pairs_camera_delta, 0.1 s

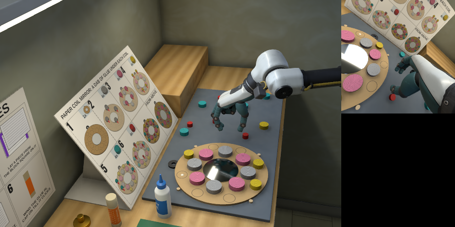R 177 38 1088, 7 85 52, -95 -11 30, 41, tips 15 18 124, 23 75 125, 7 75 125, -10 40 66, -21 39 59. Base. Camera 684, -7 -85 -53

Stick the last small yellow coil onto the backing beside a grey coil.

position x=+25 y=-8 z=+12 rotation rx=+0.8 ry=+9.4 rz=+5.6 grip=+1 thumb thumb_x=+0 thumb_y=+0 thumb_z=+0 index index_x=+0 index_y=+0 index_z=+0 middle middle_x=+0 middle_y=+0 middle_z=+0 ring ring_x=+0 ring_y=+0 ring_z=+0 little little_x=+0 little_y=+0 little_z=+0 | base forward=+0 left=+0 turn_left=+0.0
